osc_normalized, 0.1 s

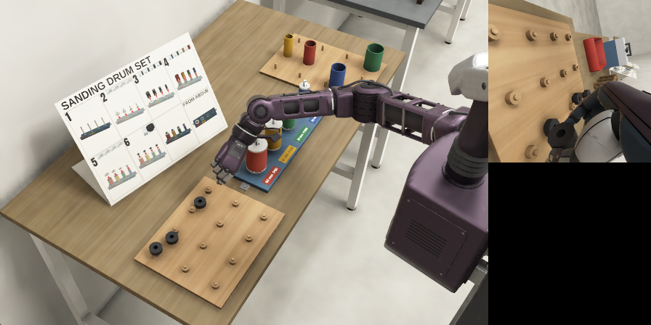R 567 58 78, 43 22 -88, -46 89 0, 15, tips 13 19 104, 13 56 105, 5 37 56, -8 33 51, -18 33 46. Base. Camera -70 662 1107, 45 -49 -74, -74 -67 0

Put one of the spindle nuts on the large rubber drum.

[-0.005, -0.034, 0.103, 0.013, 0.026, -0.017, 0.99, 0.000, -0.006, 0.000, 0.000, 0.006, 0.000, 0.000, 0.000, -0.009, 0.000, 0.000, 0.000, 0.000, 0.000, 0.000, 0.000, 0.000, 0.000]
